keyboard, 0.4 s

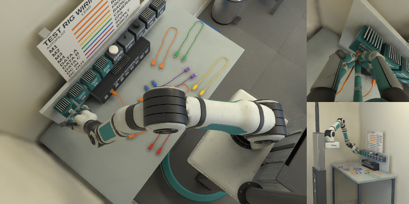R -323 1080 260, -59 66 47, 74 23 63, 15, tips 0 -16 144, 13 -4 143, 9 12 143, -8 12 144, -15 -5 144. Base. Camera 2126, 2 96 29, 100 -2 0

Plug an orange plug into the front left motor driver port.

> x15 thumb 0 5 -2 index -5 2 -2 middle -3 -5 -3 ring 4 -5 -3 little 6 2 -3
